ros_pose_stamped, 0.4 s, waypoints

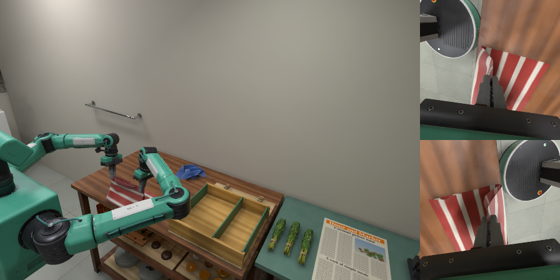R 552 -129 138, -19 14 -97, -98 0 19, 3. L 552 92 138, -19 -14 -97, 98 0 -19, 3. Base. Camera -189 -933 912, 80 44 -41, 50 -86 5
right_pose: {position: {x: 0.5516, y: -0.1294, z: 0.1376}, orientation: {x: 0.699, y: -0.705, z: -0.119, w: 0.019}}
right_gripper: {position: 0.0027}
left_pose: {position: {x: 0.5525, y: 0.0916, z: 0.1377}, orientation: {x: -0.697, y: -0.708, z: 0.115, w: 0.018}}
left_gripper: {position: 0.0026}
base: {forward: 0.0000, left: 0.0000, turn_left: 0.000}

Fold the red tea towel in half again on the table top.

right_pose: {position: {x: 0.5891, y: -0.1312, z: 0.1133}, orientation: {x: 0.690, y: -0.703, z: -0.163, w: 0.065}}
right_gripper: {position: 0.0000}
left_pose: {position: {x: 0.5933, y: 0.0891, z: 0.1134}, orientation: {x: -0.688, y: -0.705, z: 0.161, w: 0.062}}
left_gripper: {position: 0.0000}
base: {forward: -0.0001, left: 0.0000, turn_left: 0.000}
